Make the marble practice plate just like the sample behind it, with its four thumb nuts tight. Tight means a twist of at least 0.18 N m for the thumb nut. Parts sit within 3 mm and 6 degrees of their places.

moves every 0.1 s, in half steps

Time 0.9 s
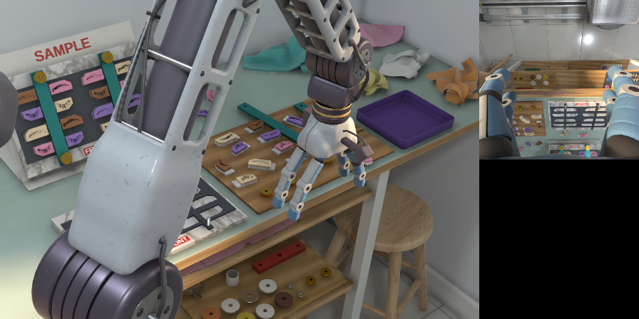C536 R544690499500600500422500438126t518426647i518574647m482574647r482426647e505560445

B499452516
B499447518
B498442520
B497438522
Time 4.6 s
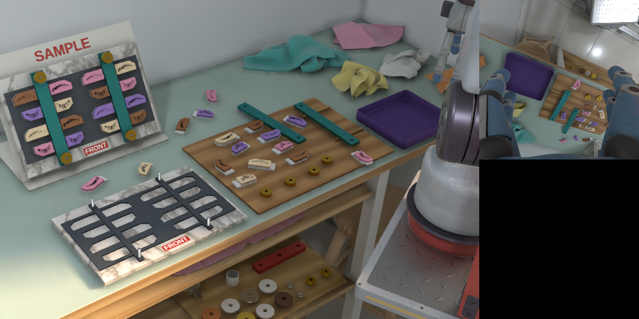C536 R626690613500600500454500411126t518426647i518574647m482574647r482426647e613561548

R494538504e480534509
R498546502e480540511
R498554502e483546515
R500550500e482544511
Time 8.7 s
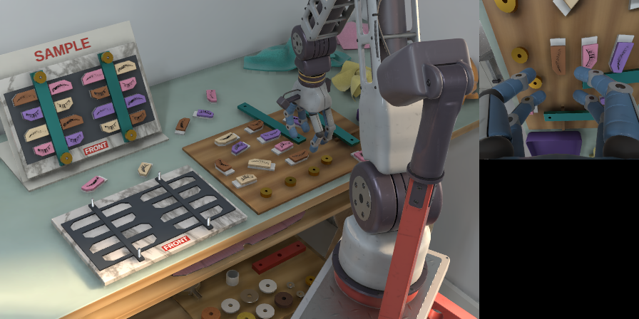C536 R552741614506600504440500580048t518463647i518527647m482527647r482473647e564603556

Rt500511500
Rt500503499i500494499m500494499r500506499
Rt500512496i500481493m500481493r500519493
R500504498506500492500t500503500i500500499m500500499r500500499
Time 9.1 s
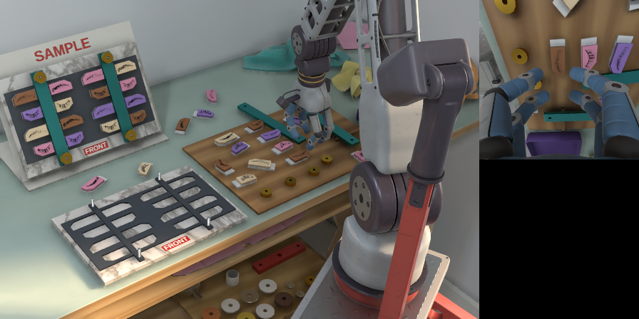C536 R552741614506600504440500580029t518474646i518519645m482519645r482482645e564603556

R496512494515500477500t500506499i500496499m500496499r500504499
R492518492523498471500t500498502i500510503m500510503r500490503
R492524496517496481500t500499501
R496528500
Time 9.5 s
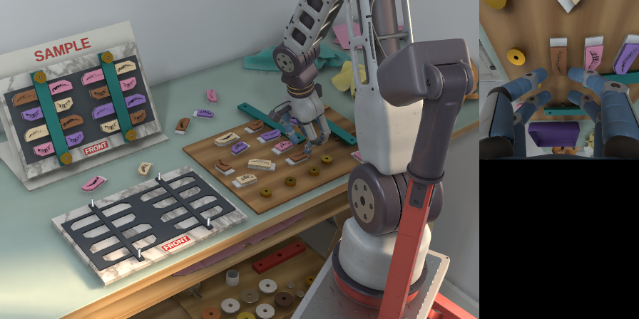C536 R551744614520597516439500579029t518476646i518522646m482522646r482478646e558604556

R500534500500500498500
R500532498t500502500i500498500m500498500r500502500
R502524498t500505500i500495500m500495500r500505500
R502514500t500505500
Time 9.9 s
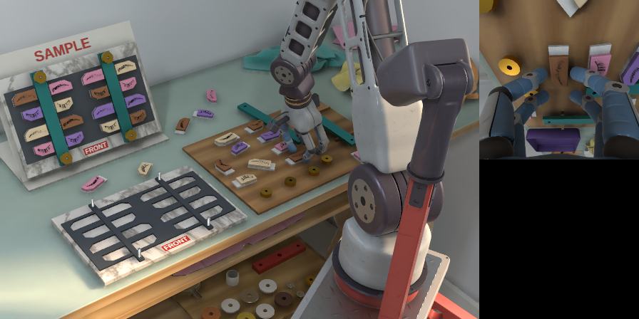C536 R551750614521596516439500579029t518477647i518523646m482523646r482477646e556607560

R502506500t500505500i500496500m500496500r500504500
Rt500502499
Rt500505498i500493498m500493498r500507498
Rt500508497i500488496m500489496r500511496
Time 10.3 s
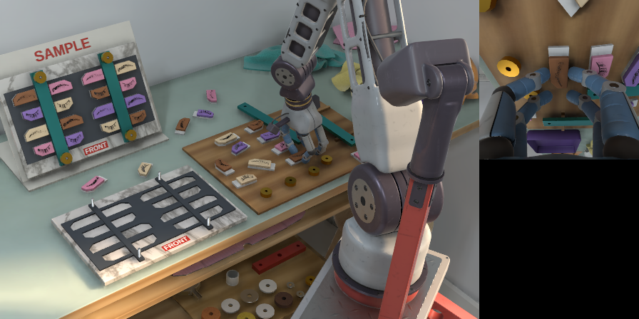C536 R552751614521597516439500579021t518482646i518519646m482517646r482483646e556607561

hold
R500490498500490500500i500490497m500496499r500504499
R498472496502474500500t500504499i500494498m500503501r500497501
R486452489502454500500t500503500i500495499m500505502r500495502
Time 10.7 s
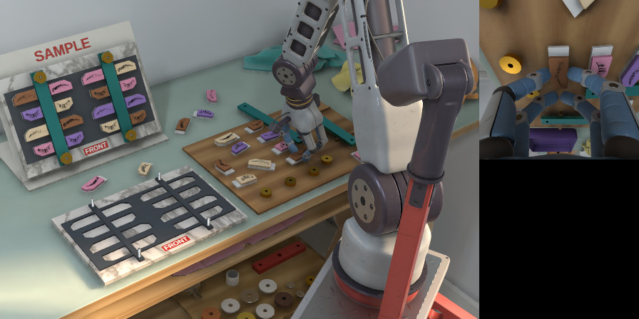C536 R551748613519596518433500574020t518482646i518518646m482509643r482491643e557606558

R469442479502434498500
R439446462502422498500t500504499m500502501r500498501
R410460441502418498500t500505498i500493498m500499500r500501500
R389478428500420500500i500491497m500497499r500503499
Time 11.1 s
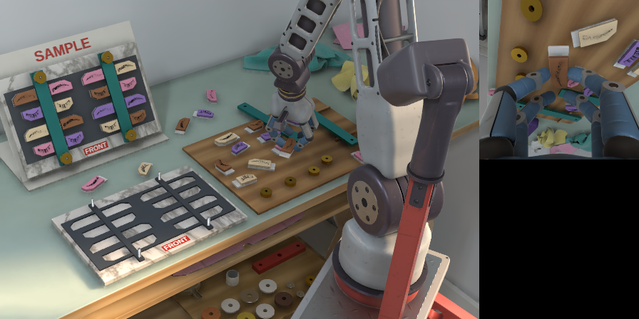C536 R540738606509596527406500533020t518482647i518519646m482513645r482487645e558599544

R385488424500420500500t500506498i500490497m500496499r500504499
R381494427500418502500t500507497i500489496m500496498r500504498
R379496427500418502500t500508497i500488496m500496498r500504498
R377498429500418502500
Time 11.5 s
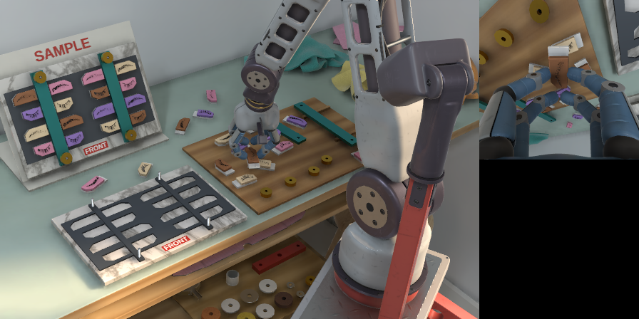C536 R519736593496596529401500484019t518483646i518518646m482509643r482491643e554597535

R377500429500418502500m500499500r500501500
R381504433500422502500
R388506438500426502500
R392506440500428502500
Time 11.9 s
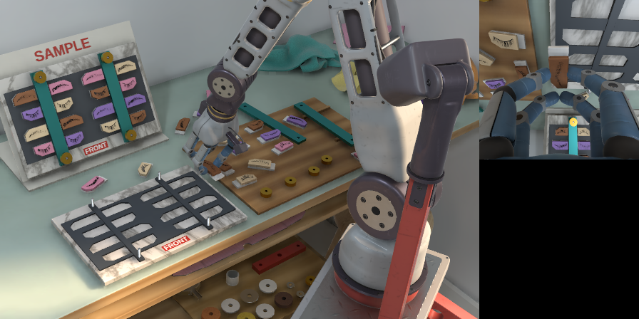C536 R491736578480596522429501430019t518483646i518518646m482508643r482492643e546598532

R392502438500426504500
R387498434498426504500
R385496430498422502500
R383498426498420502500
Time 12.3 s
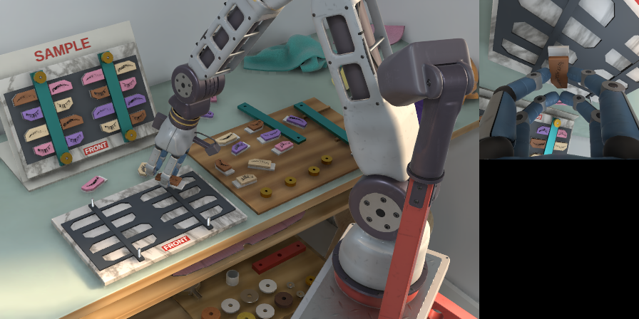C536 R469736565471595509473501404019t518483646i518518646m482508643r482492643e537601531

R381498427498418502500
R379500429498418504500
R377506433498418504500
R382516439498422502500
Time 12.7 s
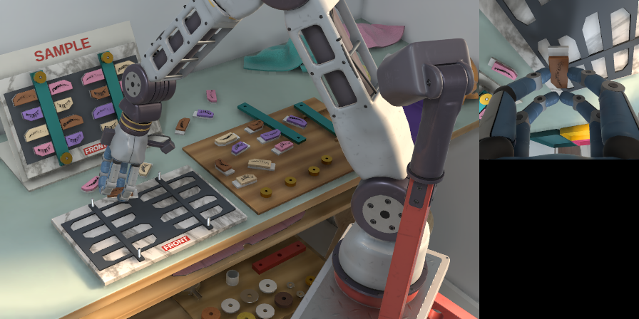C536 R445736550470595491530501405019t518483646i518518646m482508643r482492643e524608530

R402522448498436502500
R430522461498454502500
R465512479498476502500
hold
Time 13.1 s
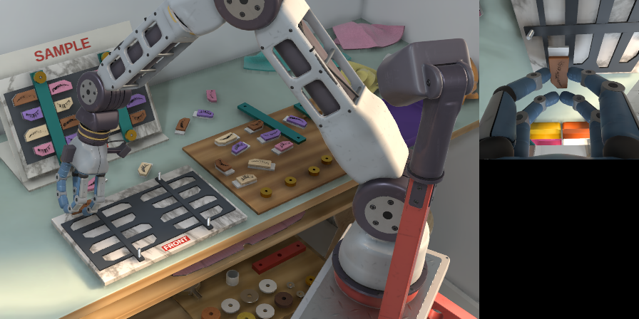C536 R430740542474595481561500420019t518483646i518518646m482508643r482492643e512616531

R500500500t500505498i500492497m500503501r500497501
Rt500503499i500495498m500506502r500494502
hold
R498512498498500500500t500505499i500493498m500501501r500499501
